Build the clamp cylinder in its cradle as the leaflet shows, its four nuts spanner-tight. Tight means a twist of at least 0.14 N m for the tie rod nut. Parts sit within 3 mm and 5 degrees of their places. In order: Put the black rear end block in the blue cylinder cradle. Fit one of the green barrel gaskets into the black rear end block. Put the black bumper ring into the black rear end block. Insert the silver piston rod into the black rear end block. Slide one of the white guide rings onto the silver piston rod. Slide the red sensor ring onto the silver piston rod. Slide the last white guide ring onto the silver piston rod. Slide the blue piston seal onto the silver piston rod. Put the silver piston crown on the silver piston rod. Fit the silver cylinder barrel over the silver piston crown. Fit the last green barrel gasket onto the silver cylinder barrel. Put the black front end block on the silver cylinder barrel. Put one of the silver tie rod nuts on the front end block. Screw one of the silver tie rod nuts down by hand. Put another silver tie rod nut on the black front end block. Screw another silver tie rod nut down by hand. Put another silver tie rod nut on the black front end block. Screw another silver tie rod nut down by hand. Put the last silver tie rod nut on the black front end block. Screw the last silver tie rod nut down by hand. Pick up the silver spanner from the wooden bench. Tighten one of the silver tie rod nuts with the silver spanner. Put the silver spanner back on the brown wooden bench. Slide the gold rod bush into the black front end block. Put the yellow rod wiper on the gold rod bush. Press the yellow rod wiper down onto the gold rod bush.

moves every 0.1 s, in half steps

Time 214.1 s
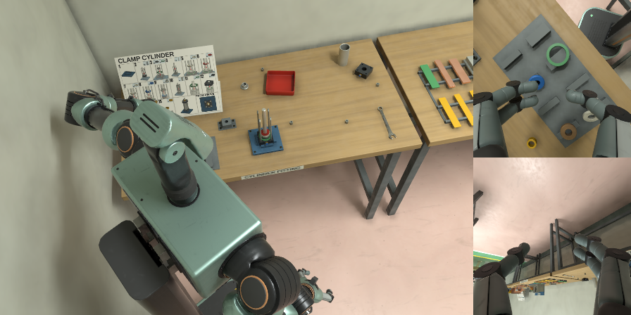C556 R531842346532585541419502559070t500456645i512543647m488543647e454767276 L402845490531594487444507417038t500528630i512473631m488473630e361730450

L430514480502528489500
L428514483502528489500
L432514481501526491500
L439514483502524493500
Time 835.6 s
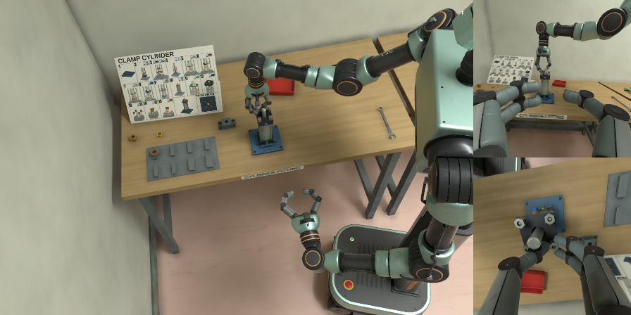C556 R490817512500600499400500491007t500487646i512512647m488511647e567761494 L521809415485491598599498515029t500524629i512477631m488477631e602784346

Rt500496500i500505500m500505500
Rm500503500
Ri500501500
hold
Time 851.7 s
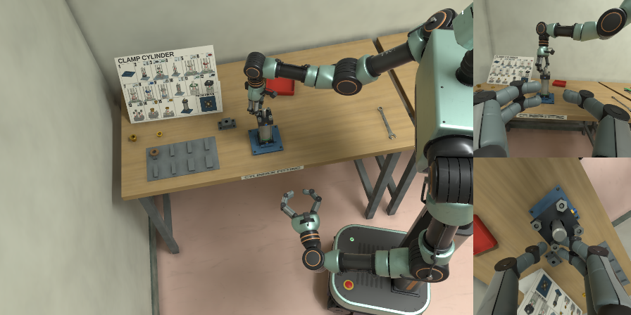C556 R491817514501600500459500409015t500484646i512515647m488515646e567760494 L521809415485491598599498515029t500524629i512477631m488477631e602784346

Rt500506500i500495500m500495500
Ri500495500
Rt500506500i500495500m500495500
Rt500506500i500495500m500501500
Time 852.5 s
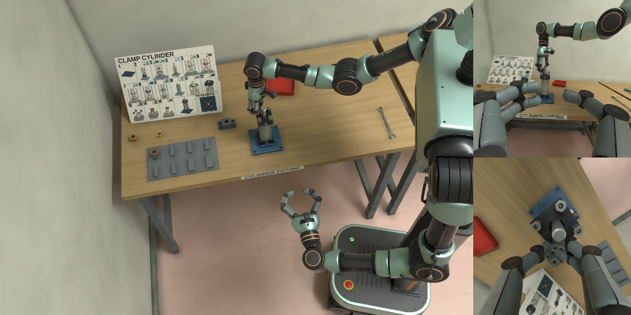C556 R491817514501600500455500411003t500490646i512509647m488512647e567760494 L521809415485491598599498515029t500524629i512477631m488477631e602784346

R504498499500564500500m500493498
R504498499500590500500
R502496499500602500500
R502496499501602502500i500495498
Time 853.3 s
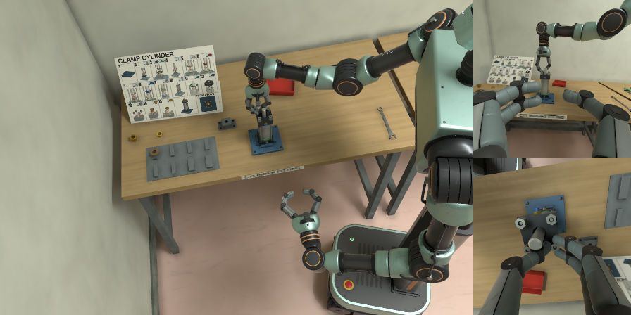C556 R491817512500600499401500489002t500491646i512509647m488510647e567761494 L521809415485491598599498515029t500524629i512477631m488477631e602784346

Rt500498500i500503500m500503500
Rt500497500i500504500m500504500
Rt500496500i500505500m500505500
Rt500495499i500505500m500503500
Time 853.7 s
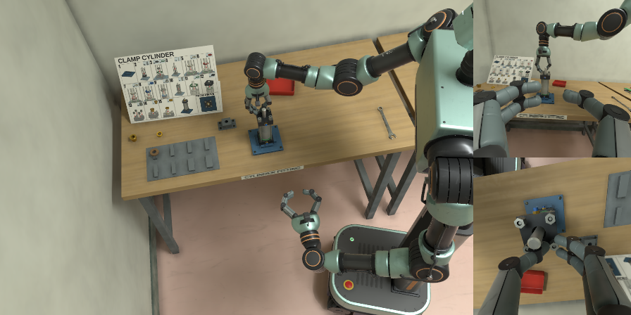C556 R490817512500600499400500490009t500487646i512512647m488514647e567761494 L521809415485491598599498515029t500524629i512477631m488477631e602784346

Ri500505500
hold
Ri500501500
R504498499500498500500i500499500
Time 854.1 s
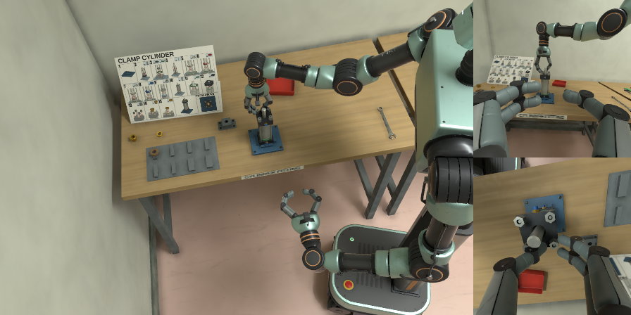C556 R491817512500600499400500490016t500483645i512517647m488515647e567761494 L521809415485491598599498515029t500524629i512477631m488477631e602784346

R504498499500484500500t500501500i500498500
R504498499500466500500
R502498499500436500500
R501498502500410500500
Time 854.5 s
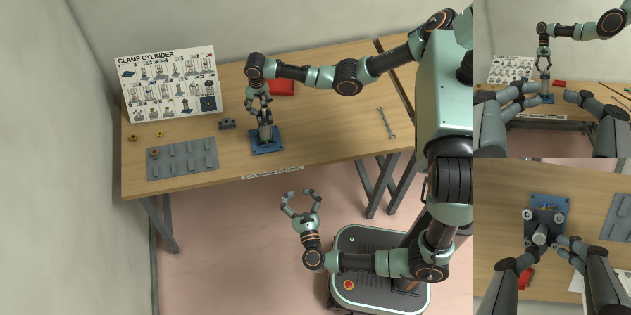C556 R491817512500600499410500457014t500484645i512515647m488515647e568761494 L521809415485491598599498515029t500524629i512477631m488477631e602784346

R501498502500398500500
R501498502500400500500
R503498501500420500500
R503496501500448500500
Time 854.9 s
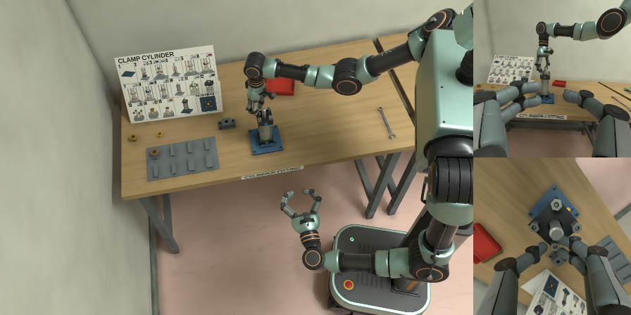C556 R491817514501600500452500412014t500484645i512515647m488515647e567760494 L521809415485491598599498515029t500524629i512477631m488477631e602784346

R502498499500474500500
R502498499
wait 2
R504498499
R503498497t500504500i500495500m500495500
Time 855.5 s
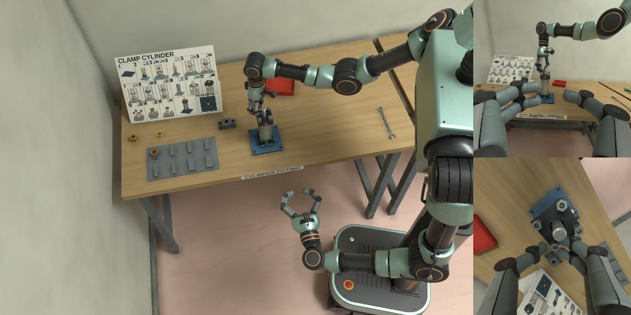C556 R491817514501600500459500409014t500484645i512515647m488515647e567760494 L521809415485491598599498515029t500524629i512477631m488477631e602784346

hold
Rt500504500i500495500m500495500
Rt500504501i500494500m500494500
Rt500504501i500494500m500499500
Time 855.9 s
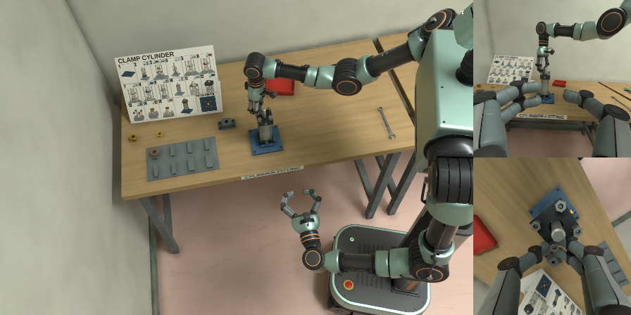C556 R491817513501600500459500409006t500488646i512510647m488511647e567760494 L521809415485491598599498515029t500524629i512477631m488477631e602784346

Rt500499500i500494500
Rt500503498i500498498m500496498
Rt500507496i500497497m500493497
R503498501500504500500
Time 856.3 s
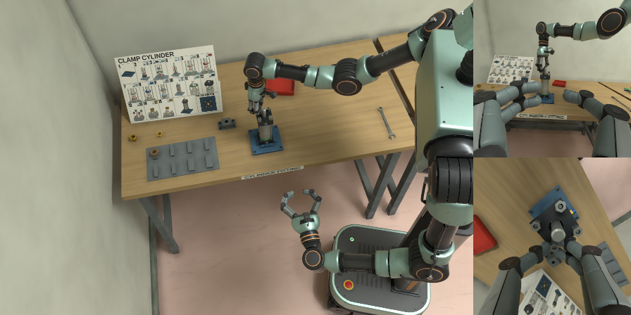C556 R491817513501600500459500409003t500489645i512508646m488510647e567760494 L521809415485491598599498515029t500524629i512477631m488477631e602784346

R503496501500516500500i500497499
R504496499500534500500i500496499
R504496499501564502500
R504498499501590502500
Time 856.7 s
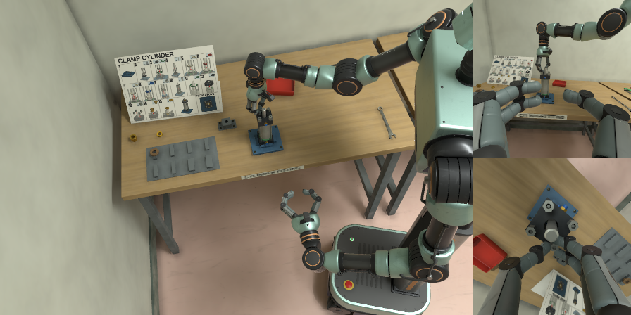C556 R491817513500600500430500428002t500490645i512508647m488510647e567761494 L521809415485491598599498515029t500524629i512477631m488477631e602784346

R504498499500602500500
R502496499500600500500
R502498499500580500500t500507497i500495498m500493497
R502498499500552500500t500506498i500496498m500494498
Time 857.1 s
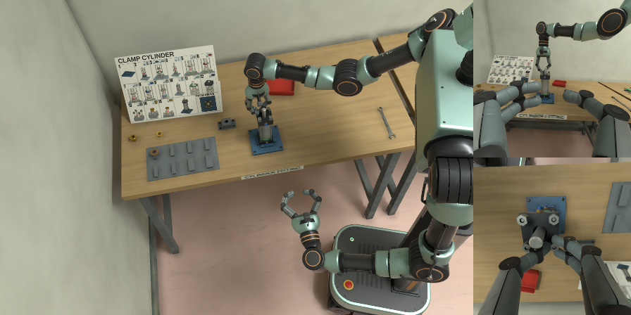C556 R491818512500600499401500484002t500490645i512507647m488509646e567761494 L521809415485491598599498515029t500524629i512477631m488477631e602784346

R502498499500526500500t500502499i500499499m500498499
Rt500499500i500501500m500501500
Rt500498500i500503500m500503500
Rt500497500i500504500m500504500
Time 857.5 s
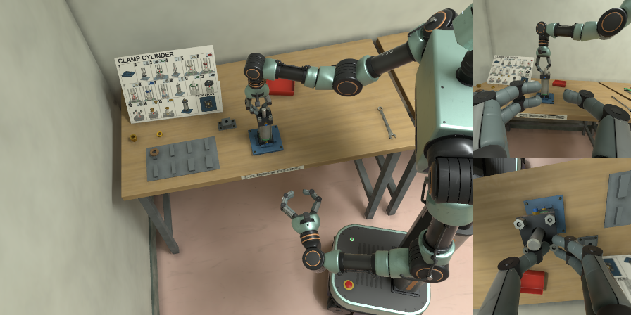C556 R490817511500600499400500491006t500488645i512509646m488511647e567761494 L521809415485491598599498515029t500524629i512477631m488477631e602784346

Rt500496500i500505500m500505500
hold
Rt500499499i500504500m500502500
R504498501500498500500i500502500
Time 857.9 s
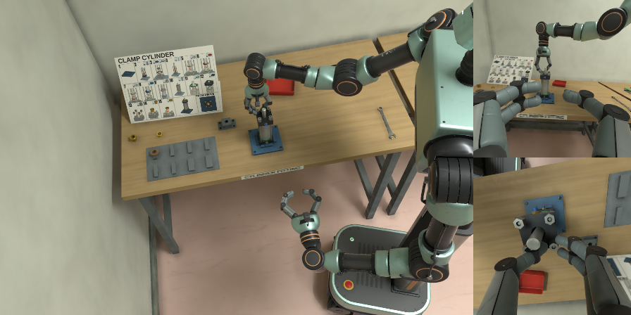C556 R490817512500600499400500490013t500485645i512514646m488515647e567761494 L521809415485491598599498515029t500524629i512477631m488477631e602784346

R504498499500484500500
R504498499500466500500t500499500i500501500
R503496501500436500500t500499501
R503496501500410500500
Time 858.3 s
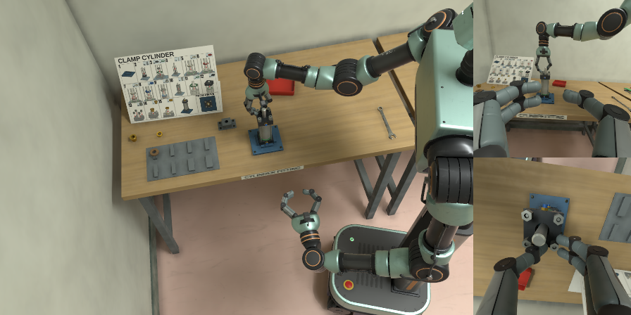C556 R491817512501600500406500465014t500485645i512515646m488515647e567761494 L521809415485491598599498515029t500524629i512477631m488477631e602784346

R501498502500398500500
R501498502500398500500
R501498502500420500500
R502498499500448500500
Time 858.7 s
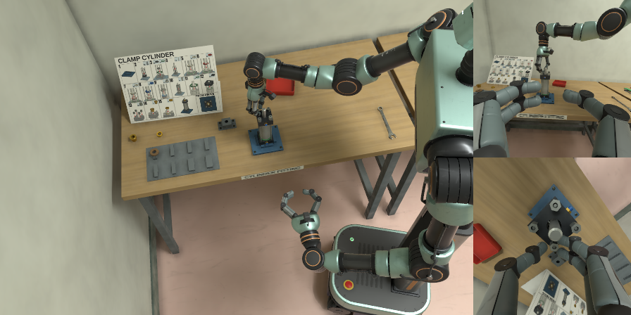C556 R491817513501600500452500412014t500484646i512515646m488515647e567760494 L521809415485491598599498515029t500524629i512477631m488477631e602784346

R502498499500474500500
hold
hold
Rt500504500i500496500m500496500
Rt500505500m500495500
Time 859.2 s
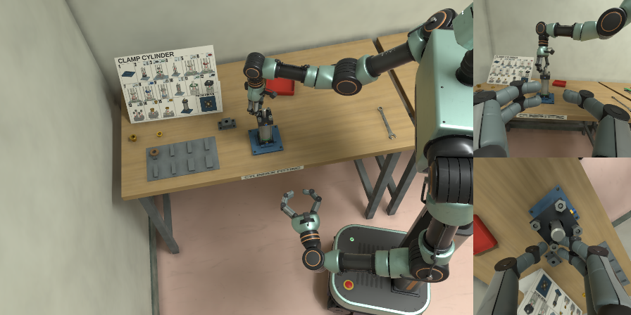C556 R491817513501600500459500409014t500484646i512515646m488515647e567760494 L521809415485491598599498515029t500524629i512477631m488477631e602784346

Rt500505500i500496500m500495500
Rt500505500i500495500m500495500
Rt500501500i500495500m500495500
Ri500495500m500499500
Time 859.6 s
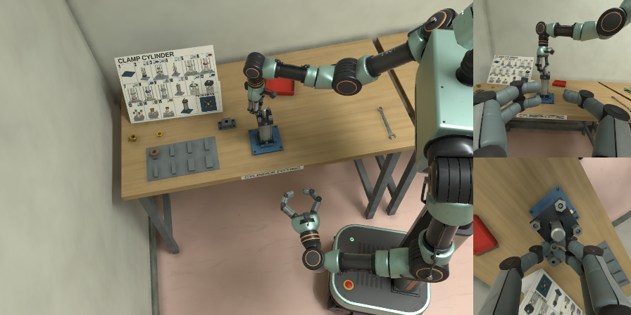C556 R491817513501600500459500409005t500489646i512510647m488510647e567760494 L521809415485491598599498515029t500524629i512477631m488477631e602784346

R504498499500502500500t500500499i500494499
R504498501500516500500t500505498i500498499m500496498
R503500501500534500500t500509497i500497498m500494498
R504498501500564500500t500511495i500495497m500491496
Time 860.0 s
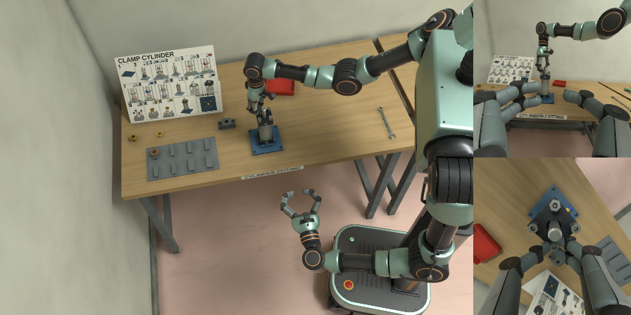C556 R491817513501600500444501417002t500490646i512508647m488509647e567760494 L521809415485491598599498515029t500524629i512477631m488477631e602784346

R504498499501590502500t500510496
R506498498501604502500
R504496499500602500500m500492497
R504496499500576500500
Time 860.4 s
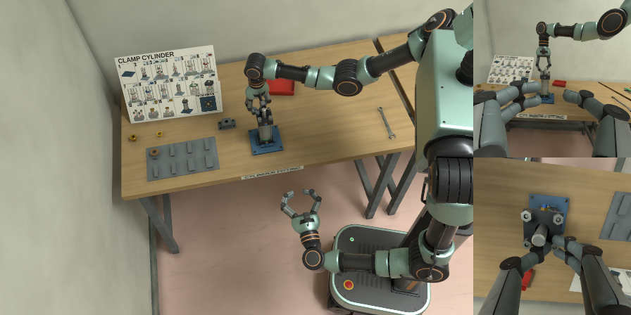C556 R491817512501600499403500474002t500490645i512508646m488509647e567761494 L521809415485491598599498515029t500524629i512477631m488477631e602784346

R502498499500552500500t500506498i500495499m500494498
R502498499500526500500t500502499i500499499m500498499
Rt500499500i500501500m500501500
Rt500498500i500503500m500502500
R503498501t500497500i500504500m500503500
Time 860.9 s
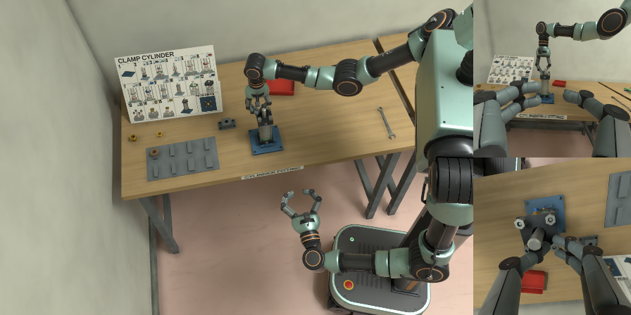C556 R491817512501600500400500491004t500489646i512509646m488511647e567761494 L521809415485491598599498515029t500524629i512477631m488477631e602784346

Rt500496500i500505500m500504500
Ri500505500
Ri500504500
Ri500503500
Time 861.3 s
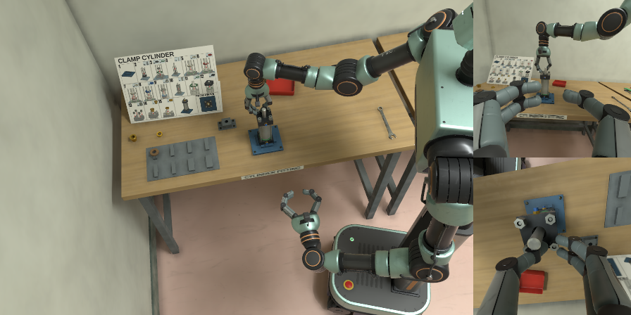C556 R491817512501600500400500490013t500485646i512514646m488515647e567761494 L521809415485491598599498515029t500524629i512477631m488477631e602784346

Ri500501500
R504498499500498500500
R502498499500484500500
R502498499498466501500
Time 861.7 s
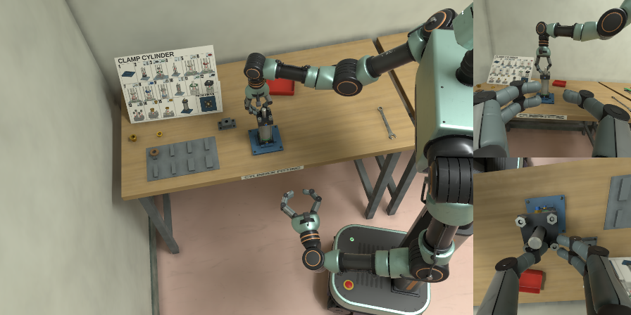C556 R491817512501600499402501482014t500485646i512515646m488515647e567761494 L521809415485491598599498515029t500524629i512477631m488477631e602784346

R502496499498436501500
R503496501500410500500
R501498502501398502500
R499498503501400502500
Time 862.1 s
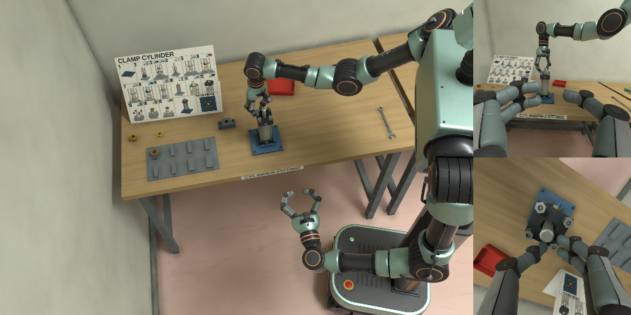C556 R491817513500600499431500427014t500485646i512515646m488515647e567761494 L521809415485491598599498515029t500524629i512477631m488477631e602784346

R501498502500420500500
R501496502500448500500
R503498501500474500500
hold
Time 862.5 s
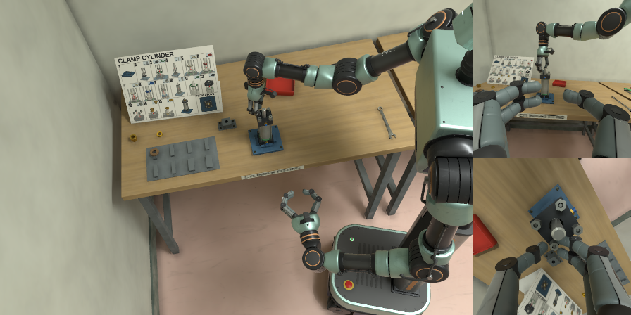C556 R491817514501600500458500409014t500485646i512515646m488515647e567760494 L521809415485491598599498515029t500524629i512477631m488477631e602784346

R502498499
Rt500505499i500496500m500494499
hold
Rt500505500i500496500m500494500
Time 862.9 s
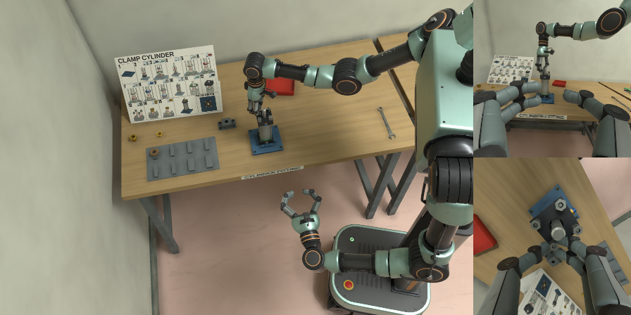C556 R490817514501600500459500409007t500488645i512513647m488510646e567760494 L521809415485491598599498515029t500524629i512477631m488477631e602784346

Rt500504500i500501500m500495500
R503498501500502500500t500499500i500501500m500495500
R504498501500516500500t500503499i500497499m500498499
R504500499500534500500t500506497i500493498m500496498
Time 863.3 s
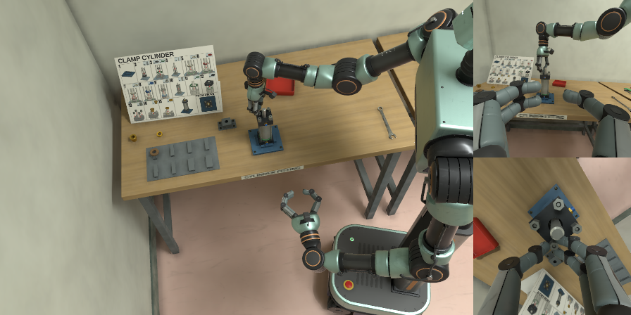C556 R491817513501600500452500412006t500489646i512513647m488509647e567760494 L521809415485491598599498515029t500524629i512477631m488477631e602784346

R506500498500564500500t500505498i500494498m500497498
R506500498500590500500t500506498m500496498
R505498496500604500500
R503496497500602500500
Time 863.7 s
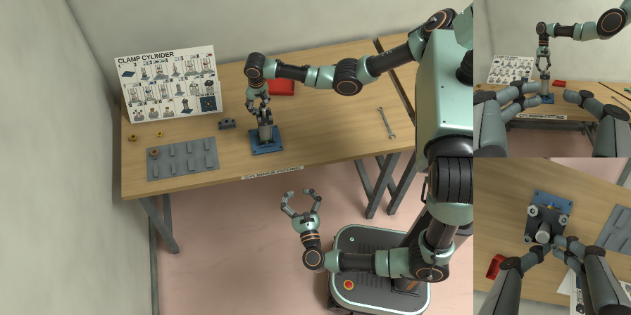C556 R491817512501600499409500458002t500490645i512510646m488508646e567760494 L521809415485491598599498515029t500524629i512477631m488477631e602784346

R501496497500578500500t500506497i500496499m500497498
R502496499500552500500t500505498i500498500
R503496501501526502500t500501499i500501500m500498499
Rt500499500i500502500m500500501
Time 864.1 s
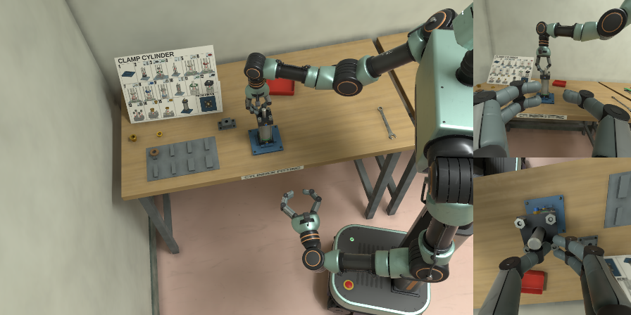C556 R491817512500600499400500490003t500490645i512509646m488509646e567761494 L521809415485491598599498515029t500524629i512477631m488477631e602784346

Rt500498500i500504500m500502500
Rt500497500i500505500m500503500
Rt500496500i500505500m500503499
Rt500497500
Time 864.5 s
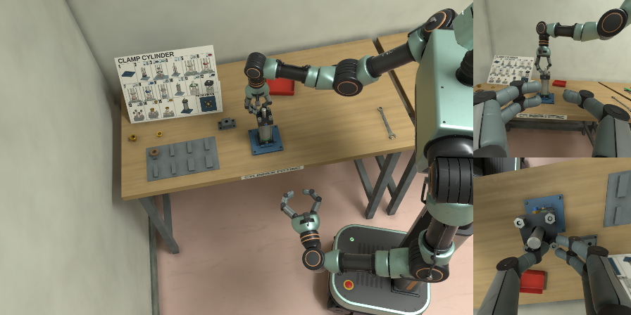C556 R490817512500600499400500490010t500486645i512514646m488512646e568761494 L521809415485491598599498515029t500524629i512477631m488477631e602784346

R502498499
hold
Rt500499500i500499500m500502500
Ri500499501m500502501
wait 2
R504500499500484500500
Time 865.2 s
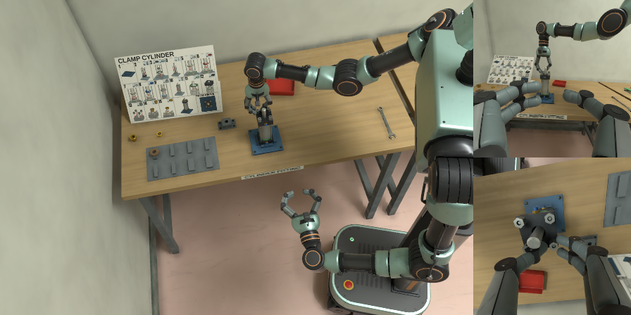C556 R490817512500600499401500490014t500484645i512515647m488515647e567761494 L521809415485491598599498515029t500524629i512477631m488477631e602784346

R504500499500464500500
R502500499500434500500
R500498500500410500500
R501498502500396500500
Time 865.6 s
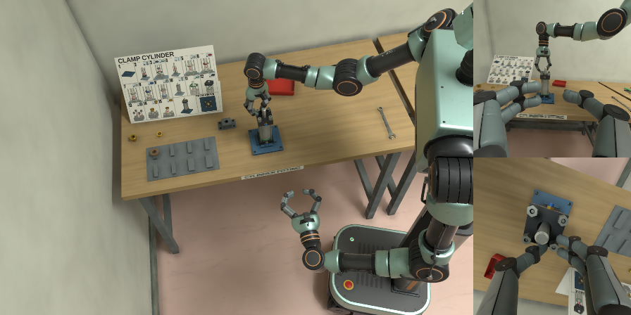C556 R491817512500600499419500441014t500484645i512515647m488515647e567761494 L521809415485491598599498515029t500524629i512477631m488477631e602784346

R503498501500400500500
R503498501500422500500
R502496499500448500500
R502496499500474500500
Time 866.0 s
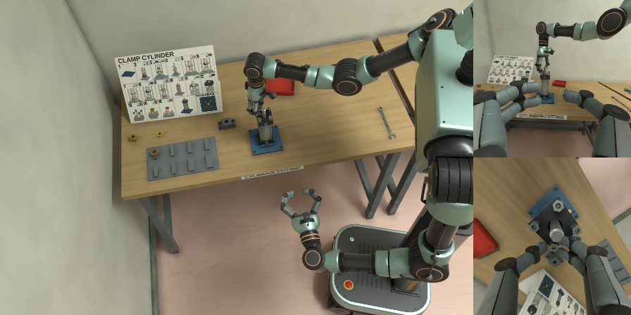C556 R491817513501600500457500410014t500484645i512515647m488515647e567760494 L521809415485491598599498515029t500524629i512477631m488477631e602784346

hold
hold
Rt500504500i500496500m500495500
Rt500505500i500495500m500494500
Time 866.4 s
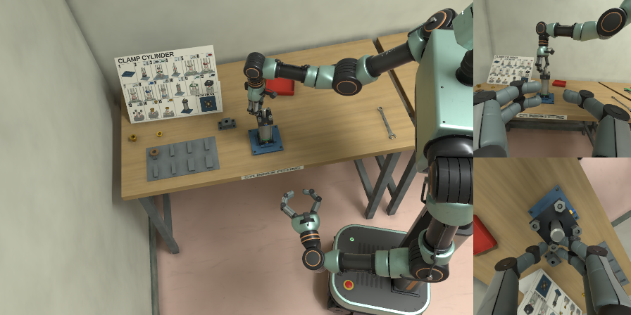C556 R491817513501600500459500409011t500486645i512513647m488513647e567760494 L521809415485491598599498515029t500524629i512477631m488477631e602784346

Rt500505500i500495500
Rt500505500i500495500m500494500
R504498501500502500500t500499500i500495500m500499500
R504498501500516500500i500494499m500499499
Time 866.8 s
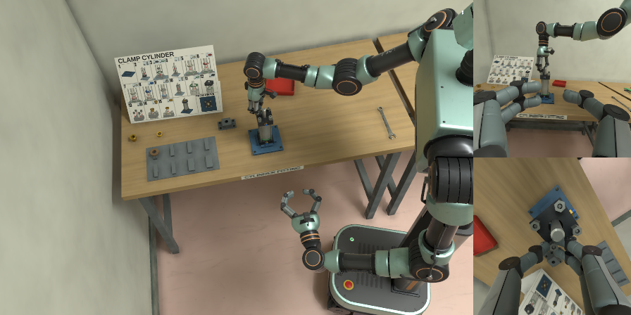C556 R491817513501600500457500410005t500488646i512508647m488510648e567760494 L521809415485491598599498515029t500524629i512477631m488477631e602784346

R504500499500534500500t500504498i500498499m500496498
R504500499500564500500t500509497i500498498m500493497
R504498499500590500500
R504498499500602500500m500493497
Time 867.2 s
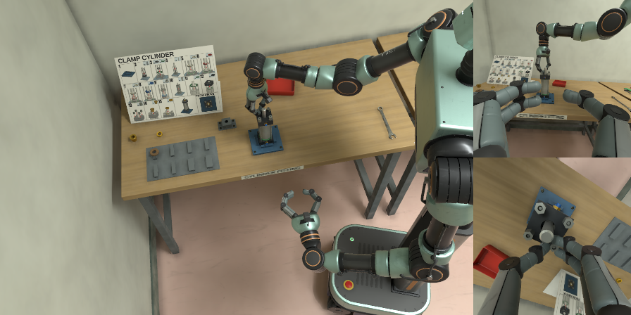C556 R491817512501600499419500442003t500489646i512507646m488511647e567761494 L521809415485491598599498515029t500524629i512477631m488477631e602784346

R503498497500602500500m500491497
R501498497500580500500
R502498499500552500500t500504498m500492497
R502498499500526500500t500499500m500501500
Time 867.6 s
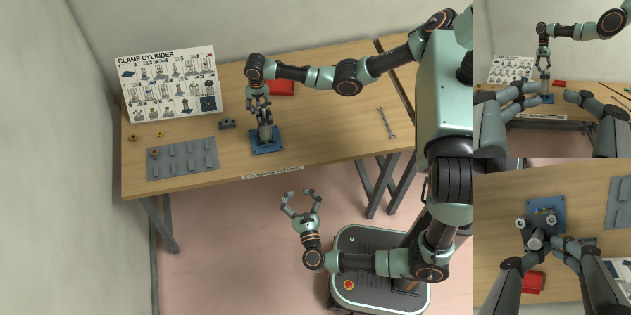C556 R491818511501600499401500487000t500491645i512505645m488507646e567761494 L521809415485491598599498515029t500524629i512477631m488477631e602784346

Rt500497500i500502500m500505501
Rt500496501i500503501m500506501
Rt500495501i500505501m500507501
Rt500495500i500506500m500506500
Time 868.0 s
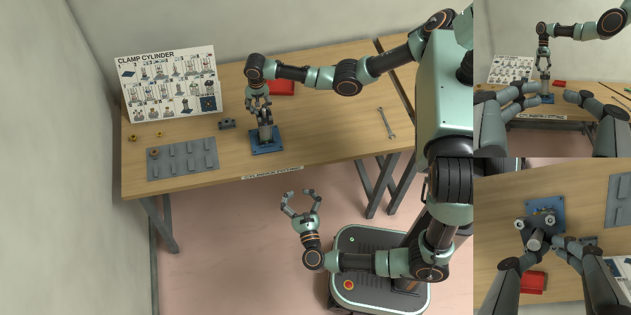C556 R491818511501600499400500490006t500487646i512507645m488513647e567761494 L521809415485491598599498515029t500524629i512477631m488477631e602784346

Ri500505500
Ri500505501m500501500
R502498499501498502500
R502498499500486500500i500503501
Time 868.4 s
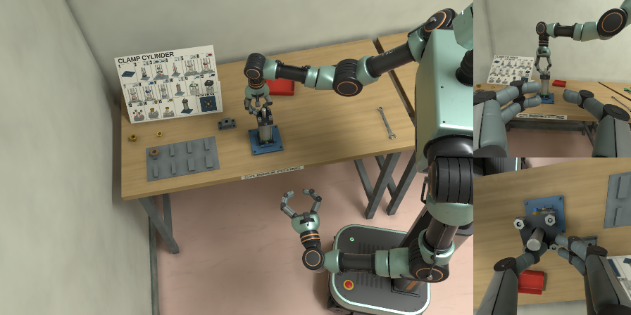C556 R490818511500600499401500488014t500484645i512513646m488516647e567761494 L521809415485491598599498515029t500524629i512477631m488477631e602784346

R503498501500466500500m500499499
R501498502500436500500
R501498502500410500500
R501496502500398500500
